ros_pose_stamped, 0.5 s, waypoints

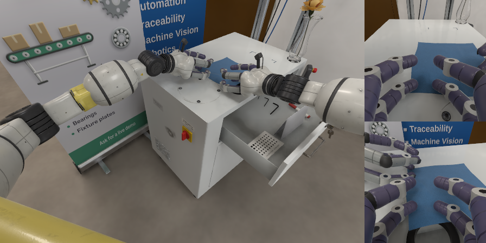R 1002 35 894, 66 67 -34, 71 -70 0, 36, tips 29 -31 234, 29 30 235, -29 31 234, -29 -31 235. L 1071 176 894, 77 -54 -34, -57 -82 0, 31, tips 29 29 235, 29 -28 235, -29 -28 234, -29 28 235. Camera 148 23 1403, 67 20 -71, 29 -96 0
right_pose: {position: {x: 1.0018, y: 0.0350, z: 0.8939}, orientation: {x: -0.756, y: -0.315, z: -0.529, w: 0.222}}
right_gripper: {position: 0.0356}
right_thumb: {thumb_x: 0.0295, thumb_y: -0.0307, thumb_z: 0.2340}
right_index: {index_x: 0.0295, index_y: 0.0305, index_z: 0.2349}
right_middle: {middle_x: -0.0295, middle_y: 0.0309, middle_z: 0.2342}
right_ring: {ring_x: -0.0295, ring_y: -0.0309, ring_z: 0.2347}
left_pose: {position: {x: 1.0711, y: 0.1764, z: 0.8939}, orientation: {x: 0.780, y: -0.245, z: 0.550, w: 0.170}}
left_gripper: {position: 0.0315}
left_thumb: {thumb_x: 0.0295, thumb_y: 0.0287, thumb_z: 0.2345}
left_index: {index_x: 0.0295, index_y: -0.0284, index_z: 0.2347}
left_middle: {middle_x: -0.0295, middle_y: -0.0285, middle_z: 0.2344}
left_ring: {ring_x: -0.0295, ring_y: 0.0284, ring_z: 0.2346}

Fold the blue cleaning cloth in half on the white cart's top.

right_pose: {position: {x: 1.0031, y: 0.0356, z: 0.8931}, orientation: {x: -0.757, y: -0.314, z: -0.529, w: 0.221}}
right_gripper: {position: 0.0146}
right_thumb: {thumb_x: 0.0295, thumb_y: -0.0218, thumb_z: 0.2348}
right_index: {index_x: 0.0295, index_y: 0.0183, index_z: 0.2349}
right_middle: {middle_x: -0.0295, middle_y: 0.0206, middle_z: 0.2349}
right_ring: {ring_x: -0.0295, ring_y: -0.0203, ring_z: 0.2348}
left_pose: {position: {x: 1.0663, y: 0.1701, z: 0.8930}, orientation: {x: 0.782, y: -0.245, z: 0.548, w: 0.170}}
left_gripper: {position: 0.0116}
left_thumb: {thumb_x: 0.0295, thumb_y: 0.0180, thumb_z: 0.2345}
left_index: {index_x: 0.0295, index_y: -0.0183, index_z: 0.2347}
left_middle: {middle_x: -0.0295, middle_y: -0.0189, middle_z: 0.2345}
left_ring: {ring_x: -0.0295, ring_y: 0.0184, ring_z: 0.2346}
